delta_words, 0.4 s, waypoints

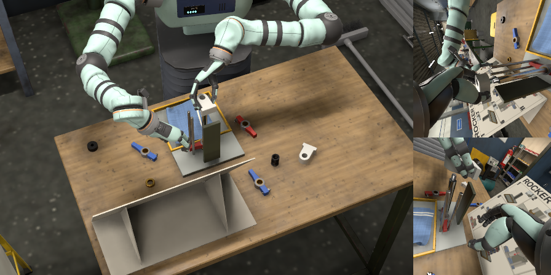R -104 1397 1057, 10 97 24, 93 0 -37, 43, tips 13 11 105, 18 67 105, 3 67 105. L -5 1323 1138, 21 70 -68, 94 5 35, 29, tips 15 -36 103, 18 -80 106, 4 -75 105. Base. Camera 1549, -1 79 61, 100 1 0

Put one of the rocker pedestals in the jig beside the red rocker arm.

R right 0 close 1t500499500m500500500 L right 3 down 7 near 3 tipnear 3 cw 4 tipright 3 close 15t499491496i500501500m501508499 B500500500
